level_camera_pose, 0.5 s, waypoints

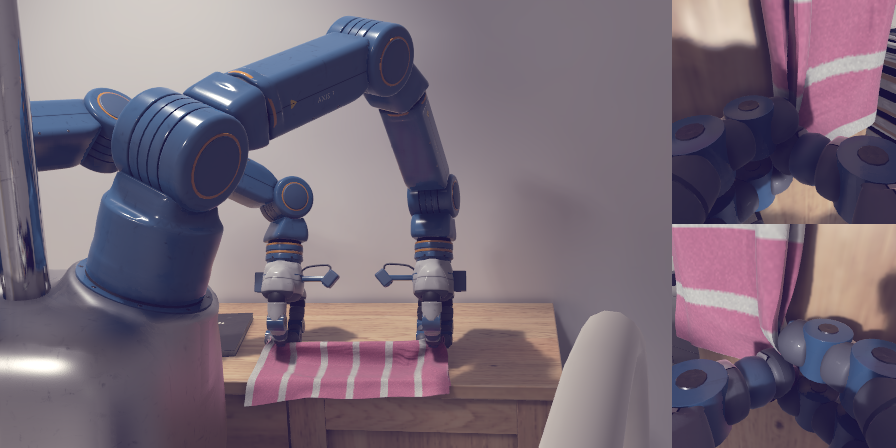R 125 457 1393, -7 92 -37, 16 38 91, 0, tips 0 -6 110, 17 7 113, -17 7 113. L -108 457 1433, -7 92 -38, -16 -38 -91, 0, tips 0 5 109, 17 -3 111, -19 -6 113. Camera 496, -1 19 98, 100 5 0
R531614598493592463516538591000t500500500i500500500m500500500 L473614608493592462484462409000t500500500i500500500m500500500

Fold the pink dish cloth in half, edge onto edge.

R532615599493593463516538591000t500508493i499493495m502492494 L473615610493592462484462409000t500492494i498505496m503508494
